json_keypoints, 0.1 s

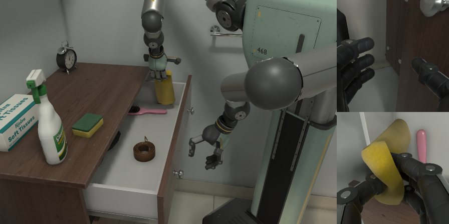R 211 -502 211, -35 -34 -88, 63 61 -48, 4, tips 0 -11 145, 23 -3 145, 0 11 148, -23 2 145. L 324 -96 82, 29 -31 -91, 62 -66 42, 48, tips 0 33 144, 23 -32 146, 0 -32 146, -23 -32 146. Camera 844 451 739, -49 -69 -53, -82 58 -1
{"right": {"points": [252.7, -462.1, 316.4, 203.3, -509.6, 217.2, 218.5, -495.0, 205.5], "thumb": [0.0, -10.6, 145.5], "index": [23.0, -2.8, 145.0], "middle": [0.0, 11.1, 147.9], "ring": [-23.0, 1.6, 145.0]}, "left": {"points": [288.6, -59.0, 191.2, 344.8, -118.0, 96.8, 302.7, -73.3, 68.1], "thumb": [0.0, 33.4, 144.3], "index": [23.0, -32.1, 146.3], "middle": [0.0, -32.0, 146.3], "ring": [-23.0, -32.0, 146.3]}}

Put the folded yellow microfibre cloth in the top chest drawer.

{"right": {"points": [267.5, -446.1, 298.9, 220.5, -492.1, 197.9, 233.3, -479.9, 188.5], "thumb": [0.0, 1.5, 140.0], "index": [23.0, -4.9, 143.9], "middle": [0.0, 0.4, 144.0], "ring": [-23.0, 0.1, 144.8]}, "left": {"points": [289.0, -58.6, 188.4, 346.2, -118.5, 94.7, 302.6, -72.3, 64.8], "thumb": [0.0, 34.5, 144.3], "index": [23.0, -33.5, 146.2], "middle": [0.0, -33.5, 146.2], "ring": [-23.0, -33.5, 146.2]}}
